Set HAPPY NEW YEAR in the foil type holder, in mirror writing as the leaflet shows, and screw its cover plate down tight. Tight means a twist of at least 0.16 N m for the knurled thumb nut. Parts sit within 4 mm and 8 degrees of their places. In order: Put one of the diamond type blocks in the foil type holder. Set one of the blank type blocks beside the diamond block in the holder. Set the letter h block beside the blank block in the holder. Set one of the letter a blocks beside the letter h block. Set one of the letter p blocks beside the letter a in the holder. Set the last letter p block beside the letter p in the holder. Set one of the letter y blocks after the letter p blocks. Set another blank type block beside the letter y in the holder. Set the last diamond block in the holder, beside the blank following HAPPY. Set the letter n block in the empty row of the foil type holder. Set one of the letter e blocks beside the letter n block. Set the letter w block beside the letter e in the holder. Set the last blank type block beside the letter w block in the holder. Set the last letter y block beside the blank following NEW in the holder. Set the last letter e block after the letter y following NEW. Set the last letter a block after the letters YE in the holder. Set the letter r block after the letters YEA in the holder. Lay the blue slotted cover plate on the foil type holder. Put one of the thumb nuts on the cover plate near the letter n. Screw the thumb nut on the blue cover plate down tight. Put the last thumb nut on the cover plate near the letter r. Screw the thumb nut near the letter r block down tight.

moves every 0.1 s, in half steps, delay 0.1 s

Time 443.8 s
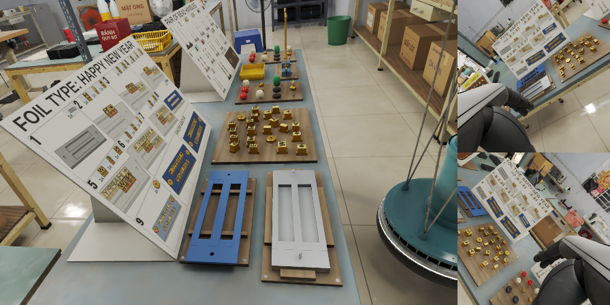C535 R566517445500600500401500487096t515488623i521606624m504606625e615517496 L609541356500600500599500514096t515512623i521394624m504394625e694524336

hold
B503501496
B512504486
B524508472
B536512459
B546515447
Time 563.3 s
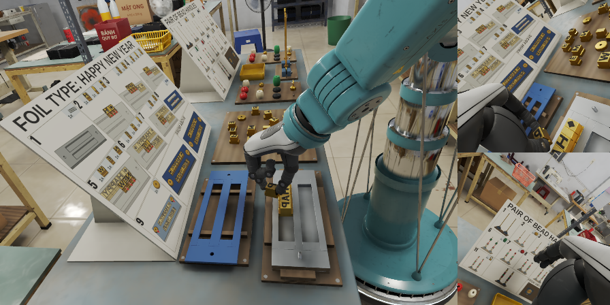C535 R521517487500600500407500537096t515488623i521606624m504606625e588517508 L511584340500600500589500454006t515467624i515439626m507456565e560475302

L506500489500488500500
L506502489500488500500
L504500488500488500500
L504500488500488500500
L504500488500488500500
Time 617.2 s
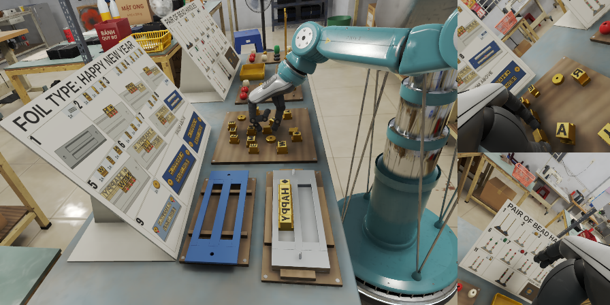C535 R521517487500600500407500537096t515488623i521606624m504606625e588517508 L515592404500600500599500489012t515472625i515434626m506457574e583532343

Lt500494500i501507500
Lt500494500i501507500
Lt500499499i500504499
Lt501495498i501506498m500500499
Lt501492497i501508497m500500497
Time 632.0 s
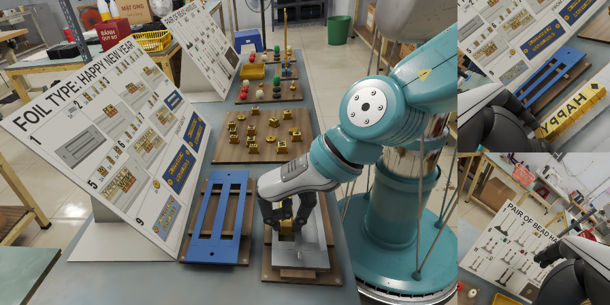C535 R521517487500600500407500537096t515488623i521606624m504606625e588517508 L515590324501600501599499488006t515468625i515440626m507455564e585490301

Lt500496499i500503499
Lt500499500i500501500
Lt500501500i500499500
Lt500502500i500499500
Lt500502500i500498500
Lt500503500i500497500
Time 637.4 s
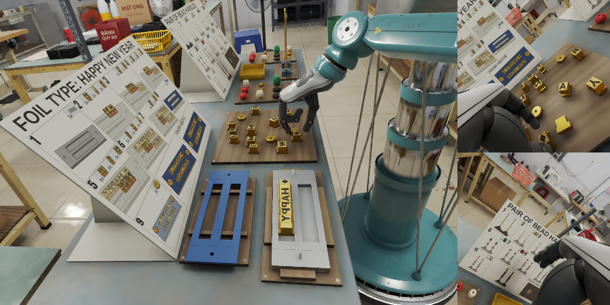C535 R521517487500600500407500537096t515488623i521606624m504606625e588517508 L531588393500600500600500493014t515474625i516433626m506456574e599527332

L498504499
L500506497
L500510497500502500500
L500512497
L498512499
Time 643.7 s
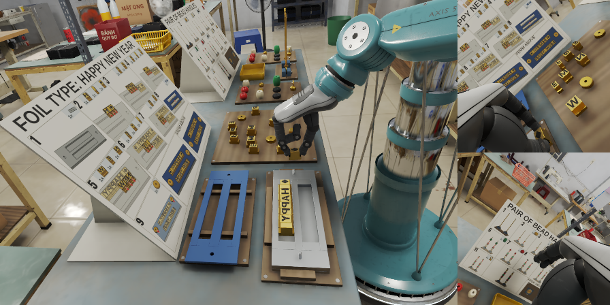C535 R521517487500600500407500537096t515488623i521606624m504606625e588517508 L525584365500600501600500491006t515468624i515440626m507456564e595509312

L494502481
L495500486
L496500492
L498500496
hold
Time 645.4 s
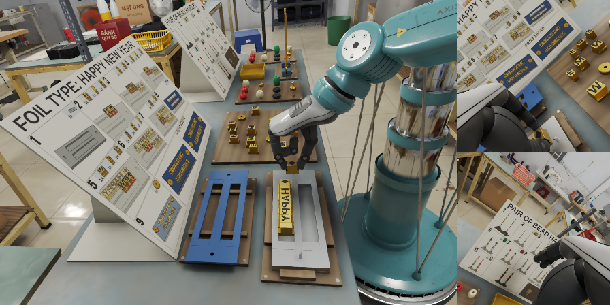C535 R521517487500600500407500537096t515488623i521606624m504606625e588517508 L522584354500600501600500491006t515468624i515440626m507456564e592501306

L496498479499502502500
L496500479
L497502478
L498502476
L497500478
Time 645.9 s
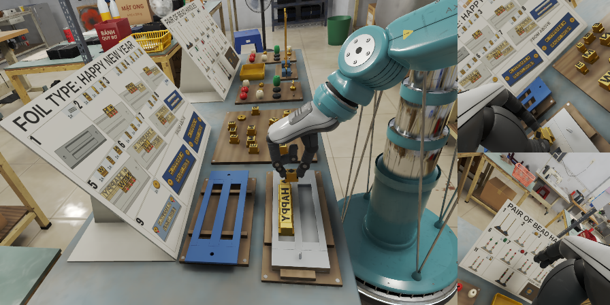C535 R521517487500600500407500537096t515488623i521606624m504606625e588517508 L521584348499600500599501490006t515468624i515440626m507456564e592497304

L496500479
L494500478
L494498478
L494498478
L494498478
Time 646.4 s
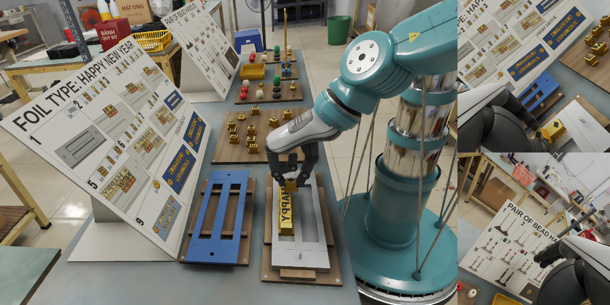C535 R521517487500600500407500537096t515488623i521606624m504606625e588517508 L520584343499600500599501490006t515468624i515440626m507456564e591495303

L494500478500502500500
L494500478
L494498478
L494500481
L496500479
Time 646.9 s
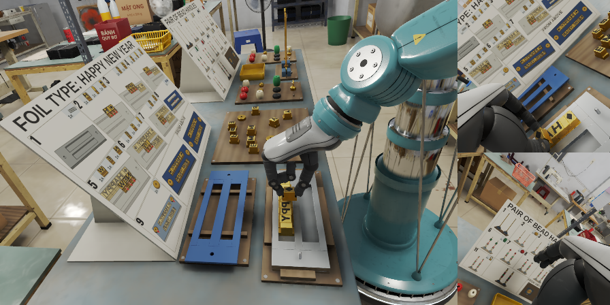C535 R521517487500600500407500537096t515488623i521606624m504606625e588517508 L518584337499600500599501489006t515468624i515440626m507456564e590491301

L495500476
L495500476
L497500478
L496500479
L493500480t502493498
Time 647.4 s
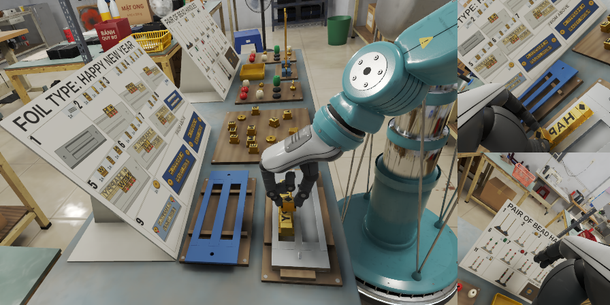C535 R521517487500600500407500537096t515488623i521606624m504606625e588517508 L517584330499600500599501489006t515468624i515440626m507456564e588488300

L494502478
L497502480
L498500479
L496498479500502500500
L494500478
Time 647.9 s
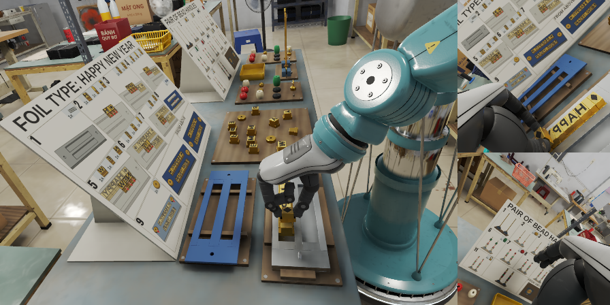C535 R521517487500600500407500537096t515488623i521606624m504606625e588517508 L516584325499600500599501489006t516468624i515440626m507456564e587487299

L494502478
L496504485
L497506490
L499508494
L500510497t499493498i501508497
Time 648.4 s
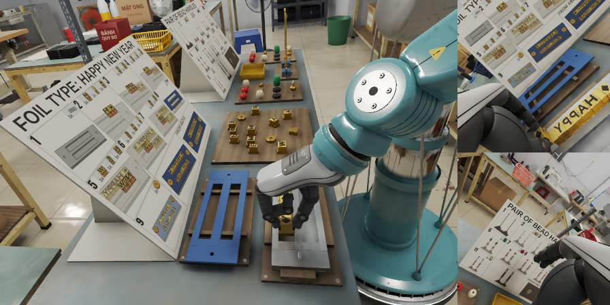C535 R521517487500600500407500537096t515488623i521606624m504606625e588517508 L514585321499600500599501488006t516468624i515440626m507456564e585485299

L500508500
L500506500
L501504498
L500504500
hold
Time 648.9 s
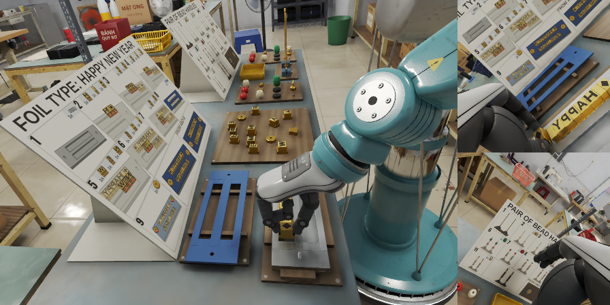C535 R521517487500600500407500537096t515488623i521606624m504606625e588517508 L514587320499600500599501488006t514469624i516440625m507456564e585487300

hold
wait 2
L500500500501498498500
L499502502t502493498i501507498
L499504502500496500500
L499506502500496500500
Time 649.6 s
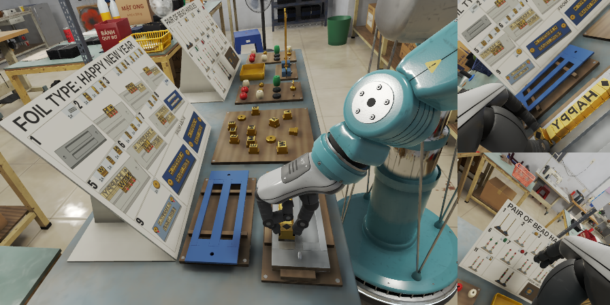C535 R521517487500600500407500537096t515488623i521606624m504606625e588517508 L514587321500600501599500489006t515469624i516440625m507456564e585488300

hold
hold
hold
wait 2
L500502500
L500506500
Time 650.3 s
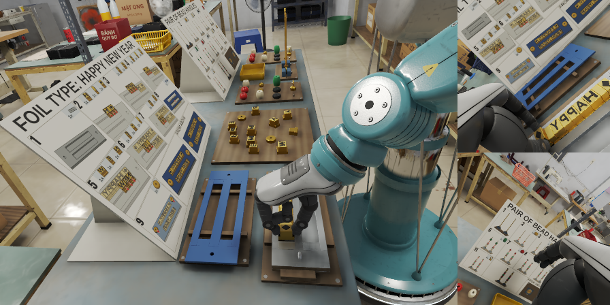C535 R521517487500600500407500537096t515488623i521606624m504606625e588517508 L514588321500600501600500491006t515469624i516440625m507456564e585488300

L500508500
L500506500
hold
L503502500
hold
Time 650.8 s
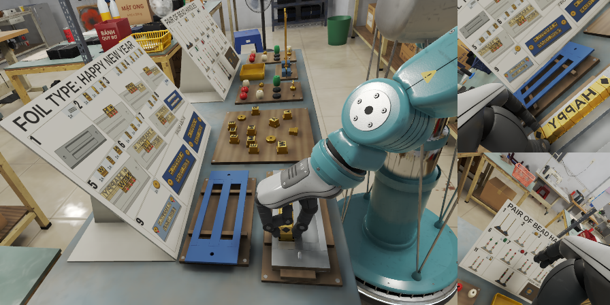C535 R521517487500600500407500537096t515488623i521606624m504606625e588517508 L514590321500600501600500491006t515469624i516440625m507456564e585490301

hold
Lt500494499i501505499
Lt500498500i500502500
Lt500501500i500499500
L500500500t500502500
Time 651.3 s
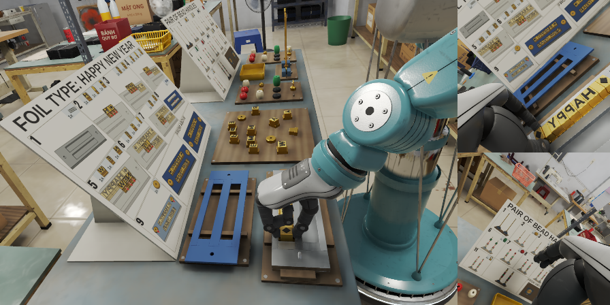C535 R521517487500600500407500537096t515488623i521606624m504606625e588517508 L514590321500600501600500491007t515469625i515439626m507456564e585490301

Lt500502499i500499499
Lt500502500i499498500
Lt500502500i499497500
Lm500500501
Li500498500m500500502
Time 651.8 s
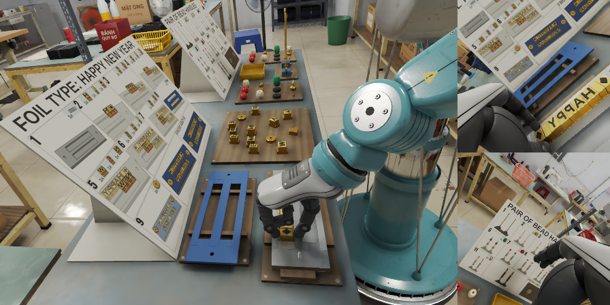C535 R521517487500600500407500537096t515488623i521606624m504606625e588517508 L514590321500600501600500491011t515472624i515436626m507456564e585490301

Lm500501507
hold
Lm500500504
Lm500499503
Lm500500502
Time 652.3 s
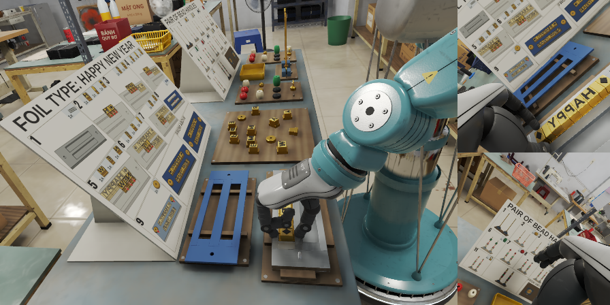C535 R521517487500600500407500537096t515488623i521606624m504606625e588517508 L514590321500600501600500491012t515472624i515434626m507456572e585490301

Lm500500502
Lm499500502
L500498500
L499492502m500500501
L499488502
L499486502
L500482500
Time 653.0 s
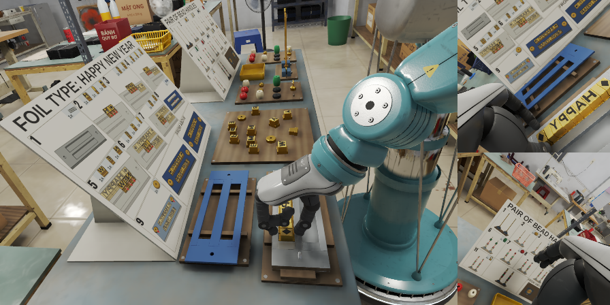C535 R521517487500600500407500537096t515488623i521606624m504606625e588517508 L514587321500600501600500491012t515472624i515434626m506457574e585488300

L499478502
L498476506
L499480512t500501500i500498500
L498486523e495492496
L496492535
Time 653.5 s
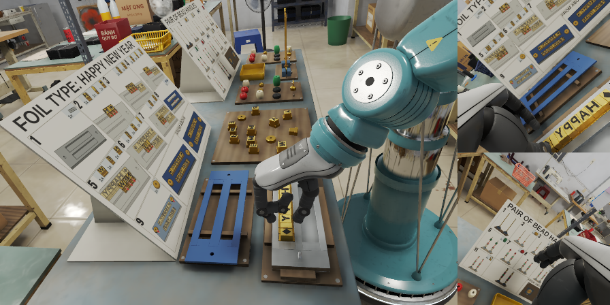C535 R521517487500600500407500537096t515488623i521606624m504606625e588517508 L514583323500600501600500491013t515473624i515433626m507457574e586484299

L494496548t500501500
L492498554500502500500
L494498555
L495498556
L495502556502502501500
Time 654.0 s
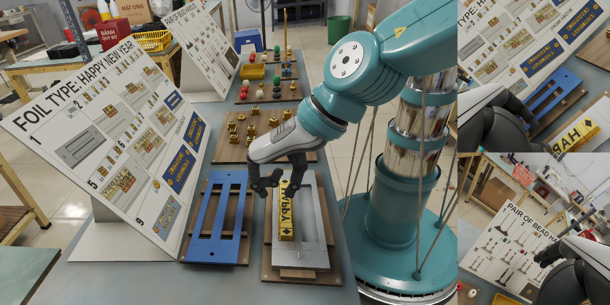C535 R521517487500600500407500537096t515488623i521606624m504606625e588518508 L512582336500600500599500490014t515474624i515432626m507457574e584488300

L492502557
L492502557500502500500
L492502557
L494500558500502500500
L494498558
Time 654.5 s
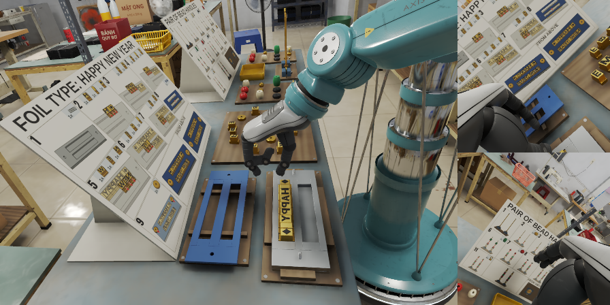C535 R521517487500600500407500537096t515488623i521606624m504606625e588518508 L511582351500600501599500488014t515474624i515432626m507457574e582497304

L495500556500502500500e486530522
L494500555
L492502554500502500500
L491502556
L492502557500502500500
